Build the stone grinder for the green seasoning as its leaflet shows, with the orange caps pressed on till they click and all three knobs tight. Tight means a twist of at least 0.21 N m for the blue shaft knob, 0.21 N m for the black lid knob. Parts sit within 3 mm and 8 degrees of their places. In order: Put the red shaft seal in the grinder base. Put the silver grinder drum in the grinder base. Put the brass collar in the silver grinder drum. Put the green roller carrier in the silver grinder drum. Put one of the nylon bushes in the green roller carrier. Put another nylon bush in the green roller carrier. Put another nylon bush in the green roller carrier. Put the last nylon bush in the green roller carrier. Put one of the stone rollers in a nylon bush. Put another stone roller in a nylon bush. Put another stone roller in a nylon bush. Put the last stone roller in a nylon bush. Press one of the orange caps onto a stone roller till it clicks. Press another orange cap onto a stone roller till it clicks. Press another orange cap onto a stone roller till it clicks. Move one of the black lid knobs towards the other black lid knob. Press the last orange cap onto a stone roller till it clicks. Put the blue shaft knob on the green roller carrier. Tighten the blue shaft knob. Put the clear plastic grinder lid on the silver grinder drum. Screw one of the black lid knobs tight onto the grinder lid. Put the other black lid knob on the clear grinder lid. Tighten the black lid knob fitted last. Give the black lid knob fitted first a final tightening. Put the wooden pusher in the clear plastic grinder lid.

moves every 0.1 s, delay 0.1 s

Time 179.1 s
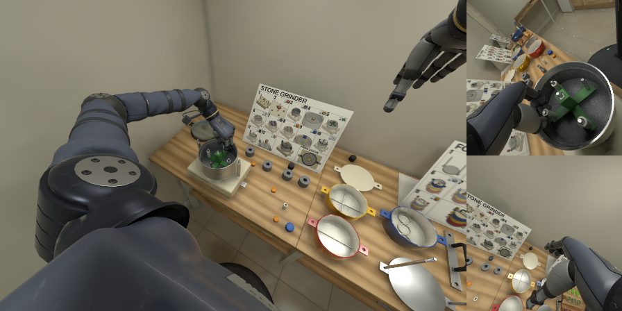C552 R580548327500600500564500577096t515488623i521606624m504606625r487607622l472604602e610529247 L491644376504600502420503559006t515464624i524442625m506442626r490457556l478458551e420571339 E540552

hold
hold
Lt500495498i499503499m500503498
Lt500499500i500501500m500501500
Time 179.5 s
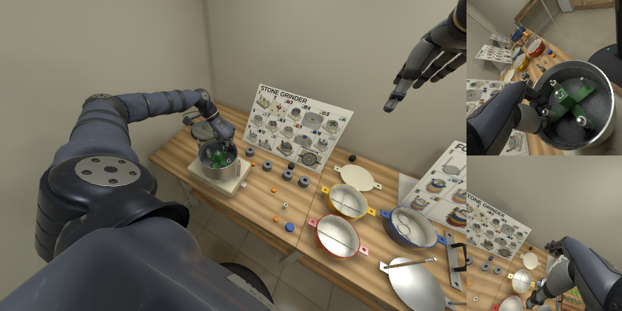C552 R580548327500600500564500577096t515488623i521606624m504606625r487607622l472604602e610529247 L491644376504600501420503559006t515464624i524442625m506442626r490457556l478458551e420572339 E540552

Lt500501500i500498500m500499500
Lt500502500i500497500m500497500
Lt500503500i500496500m500496500
Lt500506500i500494500m500494500r500501502l500501501
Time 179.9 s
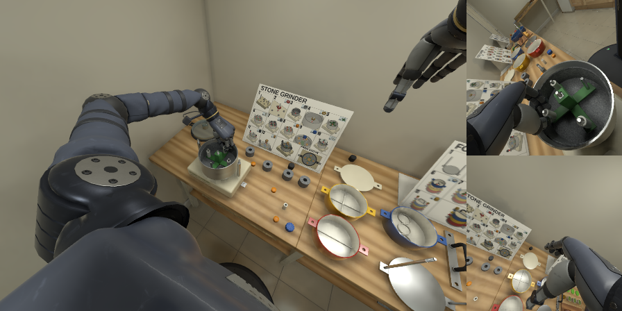C552 R580548327500600500564500577096t515488623i521606624m504606625r487607622l472604602e610529247 L491644376504600502420503559012t515467625i524439626m506439626r490457556l478458551e420572339 E540552

Lt500504500i500496500r500502504l501502505
Li500498500m500498499r500501503l500501504
Lr500501506l501502504
Ll501501504
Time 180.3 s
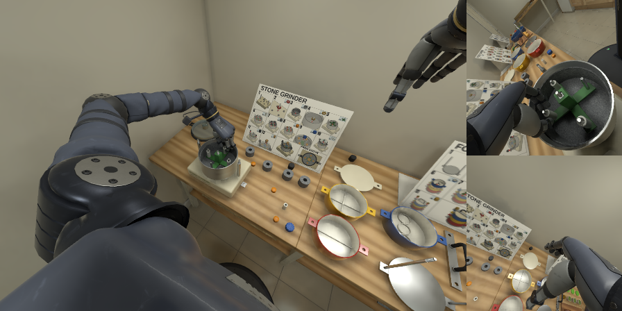C552 R580548327500600500564500577096t515488623i521606624m504606625r487607622l472604602e610529247 L491644376504600502420503559020t515470625i524435626m506435625r490459560l478460555e420572339 E540552

Lr500501505l501501504
Lr500500502
Lr500500502
Ll500500501
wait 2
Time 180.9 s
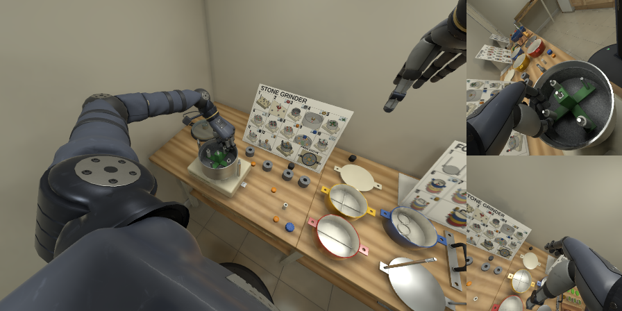C552 R580548327500600500564500577096t515488623i521606624m504606625r487607622l472604602e610529247 L491644376504600502420503559020t515471625i524435626m506435625r490460566l479461560e420572339 E540552

L500495499
L500489499
L500481500
L500474499
L501469498e494485499
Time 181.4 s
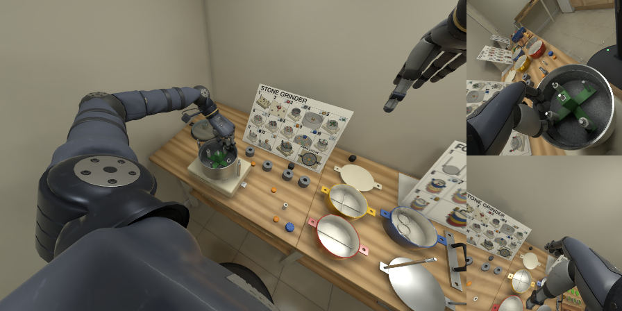C552 R580548327500600500564500577096t515488623i521606624m504606625r487607622l472604602e610529247 L491640376504600502420503559020t515471625i524435626m506435625r490460566l479461560e419570339 E540552

L504469496
L512477490
L517488485500500500500
L513494489
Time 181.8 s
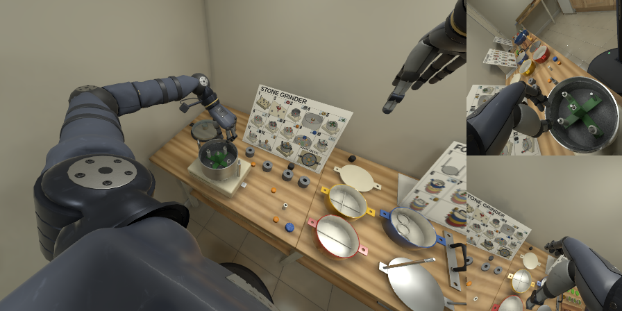C552 R580549327500600500564500577096t515488623i521606624m504606625r487607622l472604602e611530247 L493629374504600502419502559020t515471625i524435626m506435625r490460566l479461560e417566339 E540552

L505498496
hold
hold
hold
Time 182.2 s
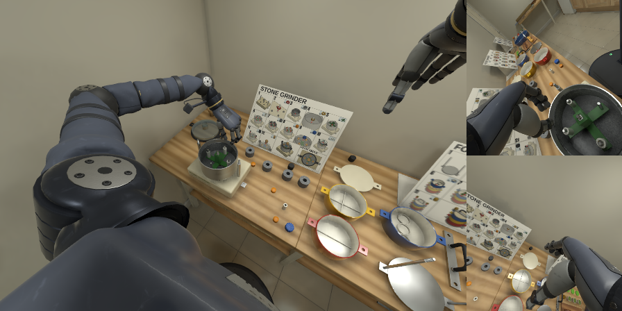C552 R580549327500600500564500577096t515488623i521606624m504606625r487607622l472604602e610530247 L496627371504600502419502559020t515471625i524435626m506435625r490460566l479461560e417566339 E540552

L513500489t500503500i500497500m500497500
L525501479
L530501474i500498500
L529500474
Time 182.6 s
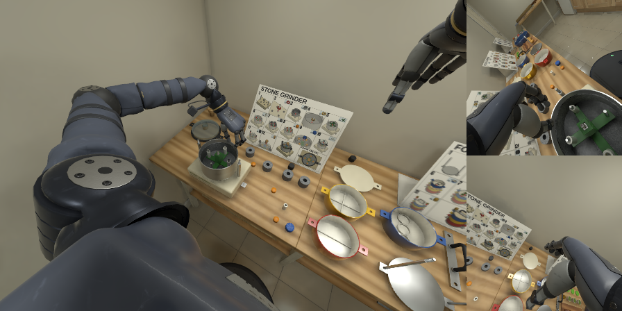C552 R580549327500600500564500577096t515488623i521606624m504606625r487607622l472604602e611530247 L502628366505600502420503559024t515473625i524433626m506433625r490460566l479461560e418567339 E540552

L529500474
L528500475
L528502475
L528504475e515505506
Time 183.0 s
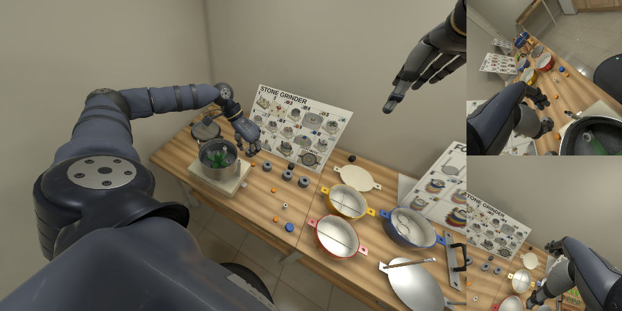C552 R580549327500600500564500577096t515488623i521606624m504606625r487607622l472604602e611530247 L514628355504600502419502559026t514473625i524433626m506432625r490460566l479461560e423570342 E540552

L527508476500497500500e515505506
L526512477500495500500
L525516476499494500500
L524517476499494501500
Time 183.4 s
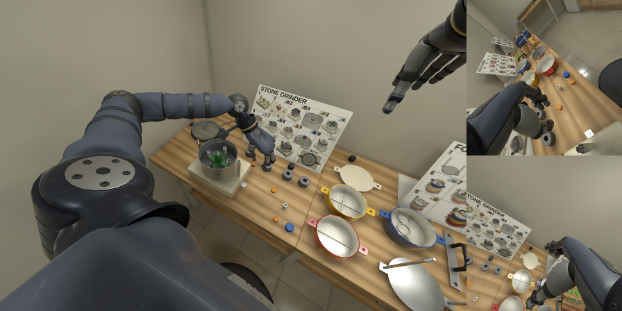C552 R580549327500600500564500577096t515488623i521606624m504606625r487607622l472604602e610530247 L526631345504600502417502556026t514473625i524433626m506432625r490460566l479461560e430573344 E540552

L524518477500494501500
L525519477500494501500
L524519476500494501500
L524518477500494501500
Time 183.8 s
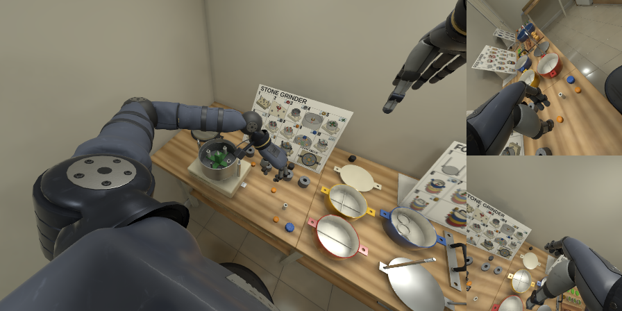C552 R580549327500600500564500577096t515488623i521606624m504606625r487607622l472604602e611530247 L537639335502600501412501548026t514473625i524433626m506432625r490460566l479461560e439579345 E540552

L524518477500494500500e523512500
L524519478500494500500
L521522481500495500500
L517526484499496500500
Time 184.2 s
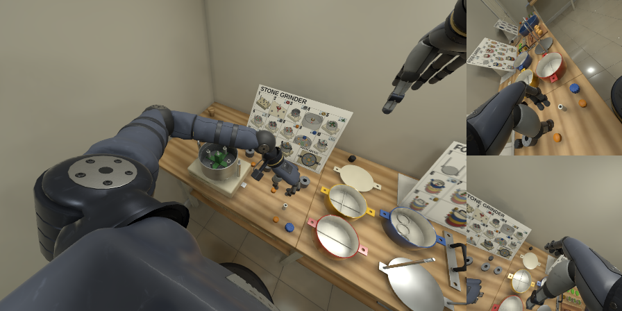C552 R580549327500600500564500577096t515488623i521606624m504606625r487607622l472604602e611530247 L547648325501600501408500540026t514473625i524433626m506432625r490460566l479461560e449585345 E540552

L511527489500498500500
L506526493
L503520497
L502514498
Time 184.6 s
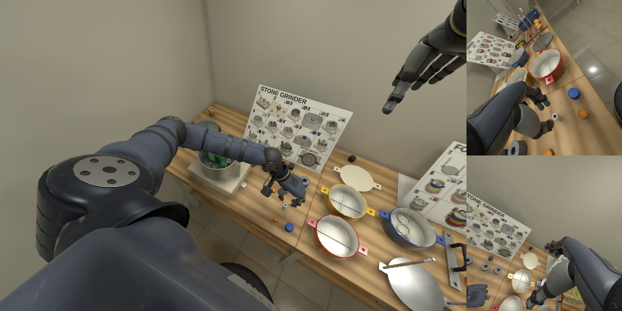C552 R580549327500600500564500577096t515488623i521606624m504606625r487607622l472604602e610530247 L553659320500600501407500537026t514473625i524433626m506432625r490460566l479461560e455592343 E540552

hold
L500502499
hold
hold
L499501501
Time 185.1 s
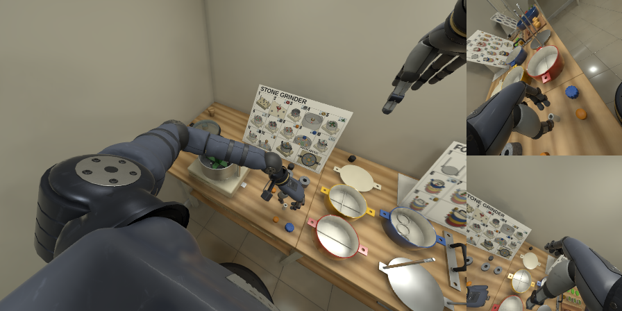C552 R580549327500600500564500577096t515488623i521606624m504606625r487607622l472604602e611530247 L553663319500600501407500537026t515473625i524433626m506432625r490460566l479461560e456594342 E540552

L499502501
L499504501
L499506500
L499509500
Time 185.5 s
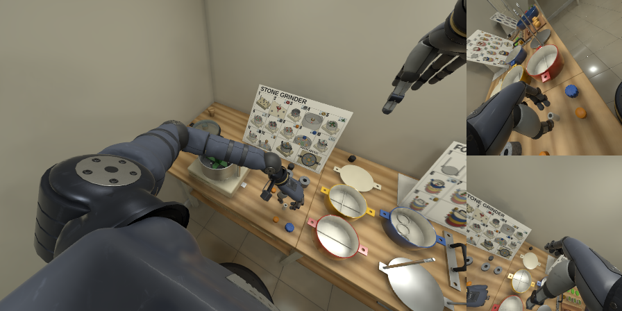C552 R580549327500600500564500577096t515488623i521606624m504606625r487607622l472604602e611530247 L553664320500600501407500537026t514473625i524433626m506432625r490460566l479461560e456594342 E540552

L499510501
L500509501
L500508500
L500506500
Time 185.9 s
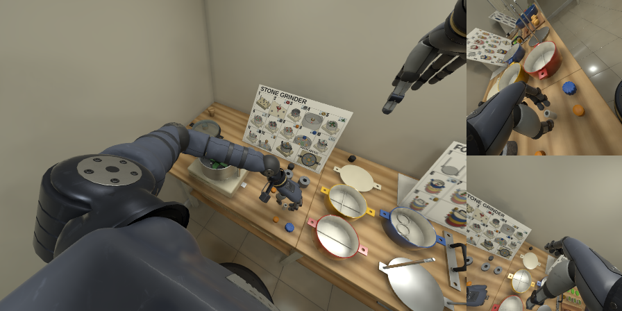C552 R580549327500600500564500577096t515488623i521606624m504606625r487607622l472604602e611530247 L553668320500600501407500537026t515473625i524433626m506432625r490460566l479461560e457596341 E540552

L500503500
hold
L500500500
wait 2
Lt500494500i500506500m500505500
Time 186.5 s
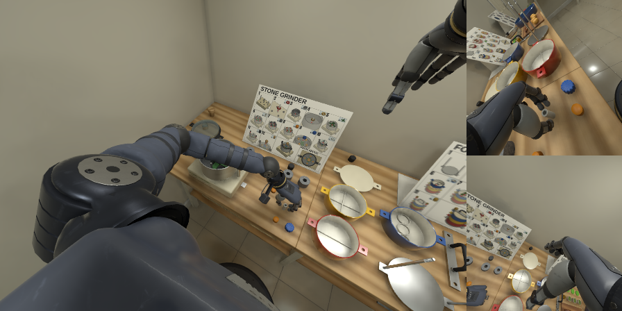C552 R580549327500600500564500577096t515488623i521606624m504606625r487607622l472604602e611530247 L553670320500600501407500537026t515473625i524433626m506432625r490460566l479461560e457597340 E540552

hold
Lt500494500i500506500m500505500
Lt500495500i500506500m500505500
Lt500495500i500506500m500505500
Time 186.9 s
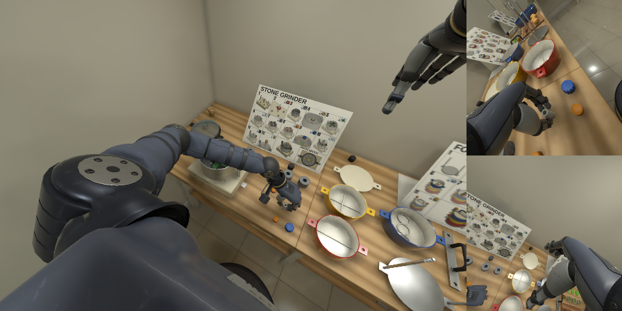C552 R580549327500600500564500577096t515488623i521606624m504606625r487607622l472604602e611530247 L553670320500600501407500537012t515467625i524440626m506439625r490460566l479461560e457597340 E540552

Lt500495500i500506500m500505500
Lt500498499i500502499m500501499
Lt501493497i499503498m500502498r500500499l500500499
Lt501489496i499504498m500504498r500500497l500500497
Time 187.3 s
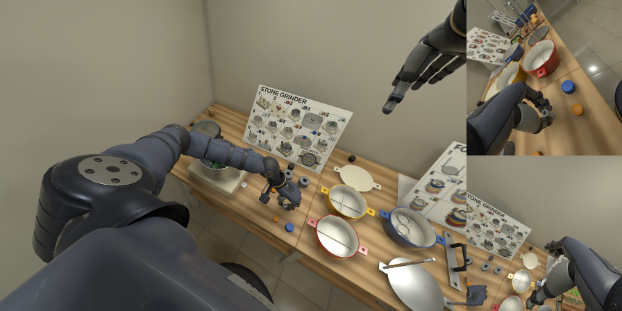C552 R580549327500600500564500577096t515488623i521606624m504606625r487607622l472604602e611530247 L553670320500600501407500537009t515466625i524444626m506440625r490460566l479461560e457597340 E540552

Lt501489497m500505498l501500497
Li499504499m500506498r500500497l501499497
Lr500500497l501499497
hold
